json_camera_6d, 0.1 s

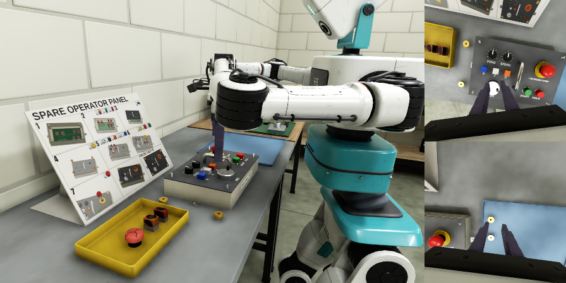R 23 -41 1185, -4 95 29, 44 -25 86, 37. L 19 40 840, -4 95 30, 6 -30 95, 31. Base. Camera 407, 3 -95 -30
{"right": {"position": [0.023, -0.041, 1.185], "rotation": [-0.899, -0.161, 0.407, 0.436, -0.249, 0.865], "gripper": 0.037}, "left": {"position": [0.019, 0.040, 0.840], "rotation": [-0.997, -0.056, 0.049, 0.064, -0.298, 0.952], "gripper": 0.031}, "base": [0.000, 0.000, 0.000]}

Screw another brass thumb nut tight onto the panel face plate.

{"right": {"position": [0.022, -0.037, 1.181], "rotation": [-0.955, -0.120, 0.270, 0.293, -0.271, 0.917], "gripper": 0.037}, "left": {"position": [0.020, 0.055, 0.790], "rotation": [-0.986, 0.019, -0.164, -0.163, -0.294, 0.942], "gripper": 0.031}, "base": [0.000, 0.000, 0.000]}
